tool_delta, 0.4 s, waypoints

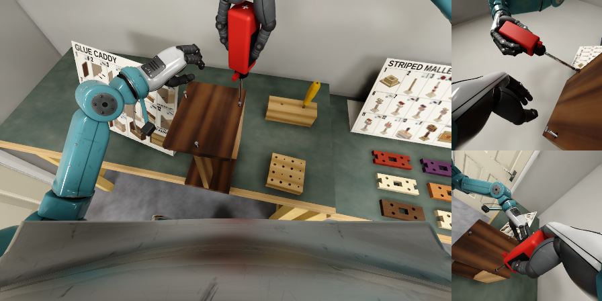R 32 226 336, 0 100 0, -90 1 44, 34, tips 22 21 124, 21 71 125, 4 69 125. L -77 334 399, 42 65 63, -62 72 -32, 21, tips 15 -29 124, 21 -64 126, 4 -65 125. Base. Head 0 62. Camera 1479, 0 88 47, 100 0 0

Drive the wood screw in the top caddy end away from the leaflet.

R499500506500500501485t501547478i499469489m500486494 L500500501500500500501t500501500i500500500m500500500 B500500500
